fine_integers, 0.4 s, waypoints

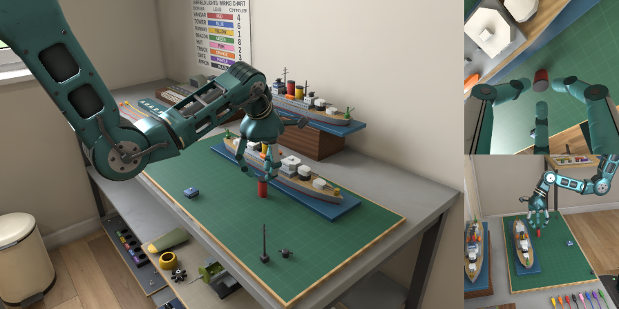R 502 21 83, 0 0 -100, -92 -40 0, 34, tips 0 -26 153, 22 13 152, -22 13 153. Base. Camera 57 -527 491, 49 74 -46, 82 -57 -5
50195,2092,8266,-26294,17150,58,3417,0,-2560,15260,2173,1255,15235,-2205,1273,15281,0,0,0

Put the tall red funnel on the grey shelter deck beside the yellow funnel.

50215,1946,5920,-26508,16878,-23,3404,0,-2479,15255,2100,1197,15230,-2133,1237,15276,-2,0,0
